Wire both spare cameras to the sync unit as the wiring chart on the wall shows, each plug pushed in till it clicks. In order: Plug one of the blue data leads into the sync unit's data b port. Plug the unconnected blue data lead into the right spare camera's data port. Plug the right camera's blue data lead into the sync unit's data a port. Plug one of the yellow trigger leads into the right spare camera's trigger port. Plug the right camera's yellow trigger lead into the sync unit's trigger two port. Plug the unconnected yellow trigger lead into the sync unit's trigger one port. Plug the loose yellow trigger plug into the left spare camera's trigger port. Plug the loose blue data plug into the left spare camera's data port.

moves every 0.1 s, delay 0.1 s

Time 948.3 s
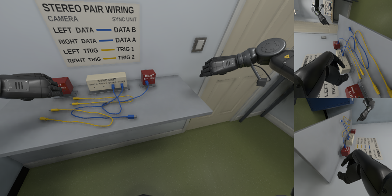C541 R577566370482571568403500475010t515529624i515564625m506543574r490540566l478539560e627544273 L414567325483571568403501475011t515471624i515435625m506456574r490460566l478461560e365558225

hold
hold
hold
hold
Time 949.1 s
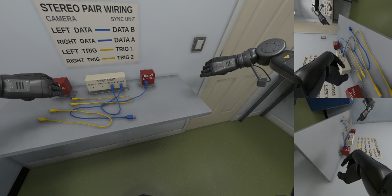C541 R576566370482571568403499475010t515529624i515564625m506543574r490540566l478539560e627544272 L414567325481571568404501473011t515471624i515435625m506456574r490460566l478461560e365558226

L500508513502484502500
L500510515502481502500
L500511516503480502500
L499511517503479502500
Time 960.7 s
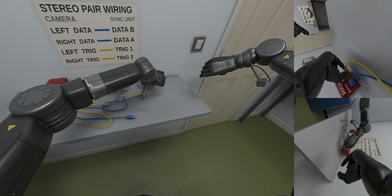C541 R576567369482571568403499475010t515529624i515564625m506543574r490540566l478539560e626544272 L510586378476560576404473491000t516464624i516441626m507455563r490457556l478458550e439550292

hold
hold
hold
hold
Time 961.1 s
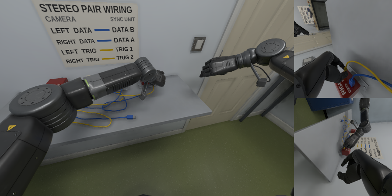C541 R576567369482571568403499475010t515529624i515564625m506543574r490540566l478539560e626544272 L510586378476560576404473491000t516463624i516441626m507455563r490457556l478458550e439550292

hold
hold
hold
hold
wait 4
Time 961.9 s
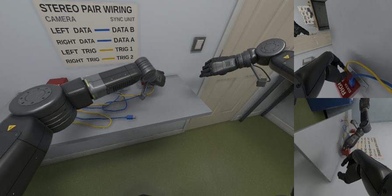C541 R576567369482571568403499475010t515529624i515564625m506543574r490540566l478539560e626544272 L510586378476560576404473491000t516463624i516441626m507455563r490457556l478458550e439550292

hold
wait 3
Lt500491497i501509497
hold
hold
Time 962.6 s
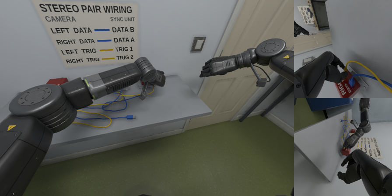C541 R576567369482571568403499475010t515529624i515564625m506543574r490540566l478539560e626544272 L510586378476560576404473491000t515463624i516441626m507455563r490457556l478458550e439550292

hold
hold
hold
hold
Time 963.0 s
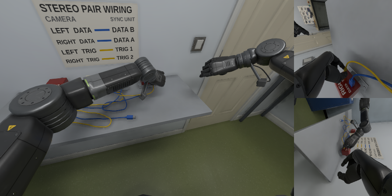C541 R576567369482571568403499475010t515529624i515564625m506543574r490540566l478539560e626544272 L510586378476560576404474491000t515463624i516441626m507455563r490457556l478458550e439550292

hold
hold
hold
hold
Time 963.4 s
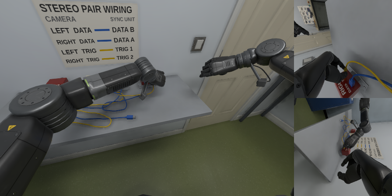C541 R576567369482571568403499475010t515529624i515564625m506543574r490540566l478539560e626544272 L510586378476560576404473491000t515463624i516441626m507455563r490457556l478458550e439550292

hold
hold
hold
hold
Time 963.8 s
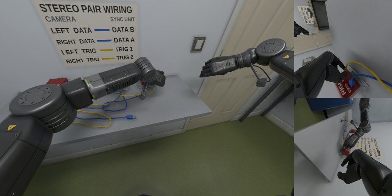C541 R576567369482571568403499475010t515529624i515564625m506543574r490540566l478539560e626544272 L510586378476560576404474491000t515463624i516441626m507455563r490457556l478458550e439550292

hold
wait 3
Lt502491497
hold
hold
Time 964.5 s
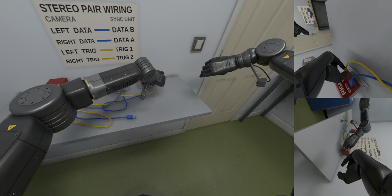C541 R576567369482571568403499475010t515529624i515564625m506543574r490540566l478539560e626544272 L510586378476560576404473491000t515463624i516441626m507455563r490457556l478458550e439550292

hold
hold
hold
hold
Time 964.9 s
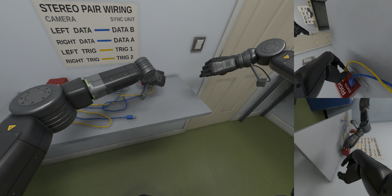C541 R576567369482571568403499475010t515529624i515564625m506543574r490540566l478539560e626544272 L510586378476560576404474491000t515463624i516441626m507455563r490457556l478458550e439550292

hold
Lt500496499i501505498
Lt499505502i499497501m500501506r500502505l501502505
Lt499501502i500500502m500501512r501503511l501503509
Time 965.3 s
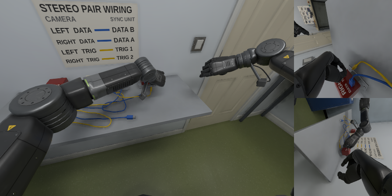C541 R576567369482571568403499475010t515529624i515564625m506543574r490540566l478539560e626544272 L510586378476560576404474491000t516459623i516446624m507456564r490457557l478459552e439550292

hold
Lt500496500i501505500r500501505
Lt500494498i501507497m500500501
Lt501487496i502514495m500500497r500500497l500500498
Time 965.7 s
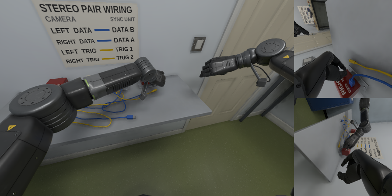C541 R576567369482571568403499475010t515529624i515564625m506543574r490540566l478539560e626544272 L510586378476560576404474491000t515459624i517447626m507457574r490460566l479461559e439550292

Lt502481492i503520491r500500497
Lm500500497r500500497l501500497
Lm500500497r500500497l501499497
Lt502484493i501518492l501500498
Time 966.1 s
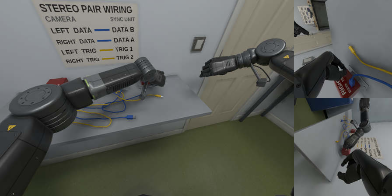C541 R576567369482571568403499475010t515529624i515564625m506543574r490540566l478539560e626544272 L510586378476560576404474491000t515457624i519448626m507456570r490460562l479460555e439550292

Lt501493497i499510496m499500500r499500500l500500501
Lt500506500i497496499m500500504r500500502l500500503
Lt500513500i496486500m500500505
Lt500512501i498488500r500500502l500500502
Lt500509501r500500502l500500502
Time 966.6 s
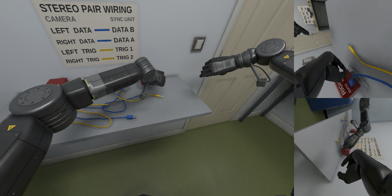C541 R576567369482571568403499475010t515529624i515564625m506543574r490540566l478539560e626544272 L510586378476560576404474491002t515465624i516440625m506457574r490460563l479460558e439550292

Lr500500502
Li500499500r500500502
L499498498
L498496497
L499491495
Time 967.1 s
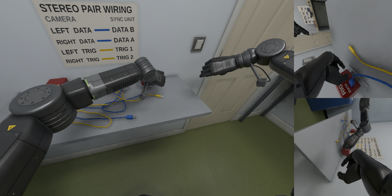C541 R576567369482571568403499475010t515529624i515564625m506543574r490540566l478539560e626544272 L510586378476560576404474491010t515471625i515436625m506456574r490460566l479461560e439550292

L500485490500500499500
L499480484499499498500
L492477477499498497500
L484478472499497495500
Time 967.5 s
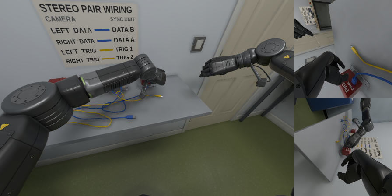C541 R576567369482571568403499475010t515529624i515564625m506543574r490540566l478539560e626544272 L510580373476561576404475490010t515471625i515436625m506456574r490460566l479460560e435546291

L470483470499497495500e459490491
L460488469499497494500e451493487
L453492468498497494500
L451493468498496494500
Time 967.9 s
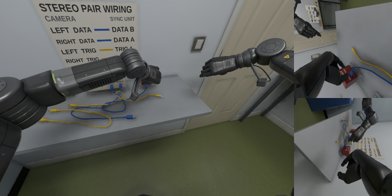C541 R576566369482571568403499475010t515529624i515564625m506543574r490540566l478539560e627544272 L498574362478563574403482487010t515471625i515436625m506456574r490460566l479460560e416543286

L450493468498496495500
L451493470499497495500
L452492470498497495500
L452492470498497494500e457501466
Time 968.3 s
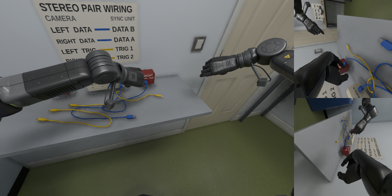C541 R576566369482571568403499475010t515529624i515564625m506543574r490540566l478539560e627544272 L480571350480566572402489482010t515471625i515436625m506456574r490460566l479460560e396545275

L452491469498496494500
L452491469499496494500
L454492470498497495500
L458494473498497495500
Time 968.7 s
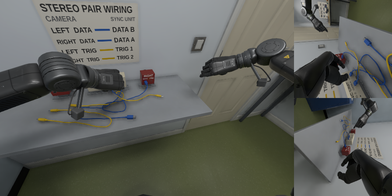C541 R576567370482571568403499475010t515529624i515564625m506543574r490540566l478539560e627544272 L461569338482569570403497478010t515471625i515436625m506456574r490460566l479460560e380547260

L467495479
L478496486499499498500
L489497493
hold
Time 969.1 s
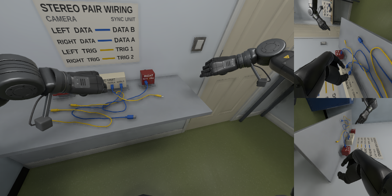C541 R577567370482571568403499475010t515529624i515564625m506543574r490540566l478539560e627544273 L450567331483570569403500476010t515471625i515436625m506456574r490460566l479460560e374548250

L499499499
L499499499
hold
R500496495
R501492491
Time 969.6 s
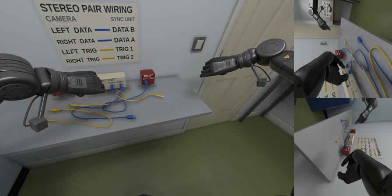C541 R577566369482571568403499475010t515529624i515564625m506543574r490540566l478539560e627545272 L450567331483571569403500476010t515471625i515436625m506456574r490460566l479460560e374548250

R502486484
R503481478
R504482478
R503487482
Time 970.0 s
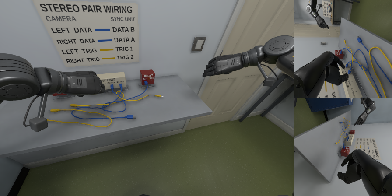C541 R578562363482571569403499475010t515529624i515564625m506543574r490540566l478539560e629547268 L450567331483571569403500476010t515471625i515436625m506456574r490460566l479460560e374548250

R501492489
hold
R499498498
hold
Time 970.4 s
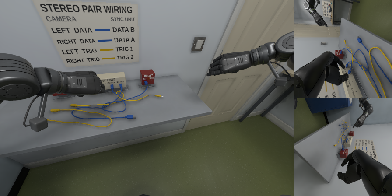C541 R579559360482571569403499475010t515529624i515564625m506543574r490540566l478539560e630548266 L450567331483571569403500476010t515471625i515436625m506456574r490460566l479460560e374548250

hold
hold
hold
R499498499
R499497499
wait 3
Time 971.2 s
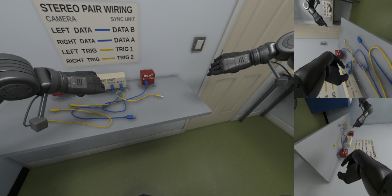C541 R579559360482571568403499475010t515529624i515564625m506543574r490540566l478539560e630548266 L450567331483571569403500476010t515471625i515436625m506456574r490460566l479460560e374548250

hold
R497498499
R495497499502499502500
R491494499503497504500
R487491499504496506500
R483488500506495507500
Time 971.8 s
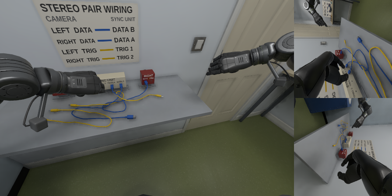C541 R576557360477567570404496472010t515529624i515564625m506543574r490540566l478539560e630549266 L450567331483571569403500476010t515471625i515436625m506456574r490460566l479460560e374548250

R479486500507495509500
R477483499508494512500
R476480499509494514500
R476478500511495515500
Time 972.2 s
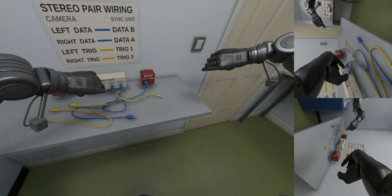C541 R568552360464558574407487465010t515529624i515564625m506543574r490540566l478539560e630549267 L450567331483571569403500476010t515471625i515436625m506456574r490460566l479460560e374548250

R476474501512497517500
R478472501511498518500
R481471502510500519500
R484471505510502520500
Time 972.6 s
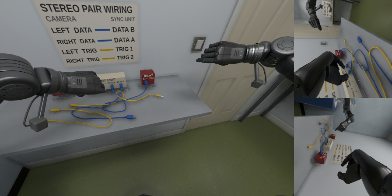C541 R558539362450533580414470458010t515529624i515564625m506543574r490540566l478539560e630550267 L450567331483571569403500476010t515471625i515436625m506456574r490460566l479460560e374548250

R488472507509505520500
R493474510507508520500
R498478512504511519500
R502486515501513517500
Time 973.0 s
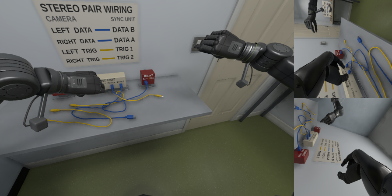C541 R555529366452512587421451463010t515529624i515564625m506543574r490540566l478539560e630551267 L450567331483571569403500476010t515471625i515436625m506456574r490460566l479460560e374548250

R505493516498515515500
R508503518494516512500
R509512517490516509500
R509521517487517506500
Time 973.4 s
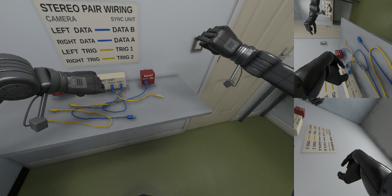C541 R559530374469512594425436484010t515529624i515564625m506543574r490540566l478539560e630552267 L450567331483571569403500476010t515471625i515436625m506456574r490460566l479460560e374548250

R510524516487518500500
R512520515489517492500
R513512512491516485500
R510507507492513480500e497495506 Le500500499
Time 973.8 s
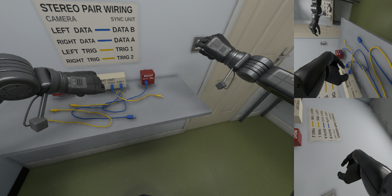C541 R565539381493528596420441511010t515529624i515564625m506543574r490540566l478539560e630551268 L450567331483571569403500476010t515471625i515436625m506456574r490460566l479460560e374548250

R506508502491508476500e497496508
R498513501489503475500e495495513
R488514504486498475500e489491524
R475518508481494478500e481490536
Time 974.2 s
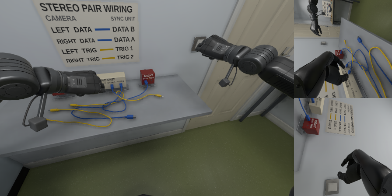C541 R565544382510541591407472523010t515529624i515564625m506543574r490540566l478539560e627549273 L450567331483571569403500476010t515471625i515436625m506456574r490460566l479460560e374548250

R465522509479491481500e474492544 Le501502501
R458523505478488484500e470496545 Le500498499
R455524497479484486500e467501543
R455524490479482489500e467505539
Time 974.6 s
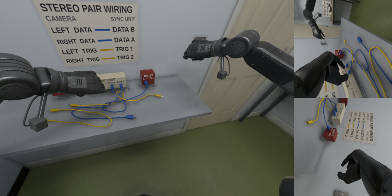C541 R550555384509564577401500511010t515529624i515564625m506543574r490540566l478539560e616547290 L450567331483571569403500476010t515471625i515436625m506456574r490460566l479460560e374548250

R455522484481480492500e468508534
R458520480482479494500e469510530
R461518478483478495500e470512526
R465516477484478497500e471513523
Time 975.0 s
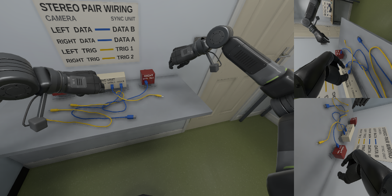C541 R533564376496581559402509481010t515529624i515564625m506543574r490540566l478539560e604551302 L450567331483571569403500476010t515471625i515436625m506456574r490460566l479460560e374547249

R470513477486479499500e473514519
R474510478488481500500e477511515
R479508480490483501500e480511512
R484506483492486501500e483510510
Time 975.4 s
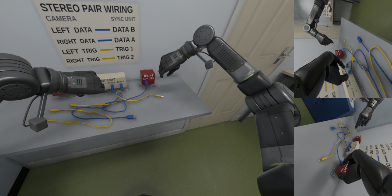C541 R523569368484589544410505457010t515529624i515564625m506543574r490540566l478539560e595555308 L450567331483571569403500476010t515471625i515436625m506456574r490460566l479460560e374548249

R488504486494489501500e487508507
R491503490496492501500e490506505
R495501494497495501500e493504503
R497500496
